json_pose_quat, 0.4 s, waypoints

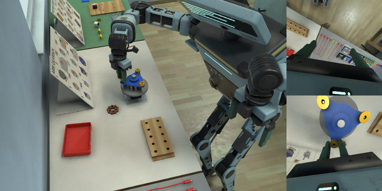R 459 -327 963, 0 0 -100, -24 97 0, 26. L 366 361 1221, 0 0 -100, 0 100 0, 110. Base. Camera 885 712 1894, -33 -64 -69, -87 49 -4
{"right": {"position": [0.459, -0.327, 0.963], "rotation": [0.001, -0.119, 0.993, 0.001], "gripper": 0.026}, "left": {"position": [0.366, 0.361, 1.221], "rotation": [0.001, -0.001, 1.000, -0.001], "gripper": 0.110}, "base": [0.000, 0.000, 0.000]}

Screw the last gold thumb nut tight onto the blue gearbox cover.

{"right": {"position": [0.459, -0.327, 0.953], "rotation": [0.001, -0.058, 0.998, 0.001], "gripper": 0.001}, "left": {"position": [0.366, 0.361, 1.222], "rotation": [0.000, -0.001, 1.000, 0.000]}, "base": [0.000, 0.000, -0.001]}
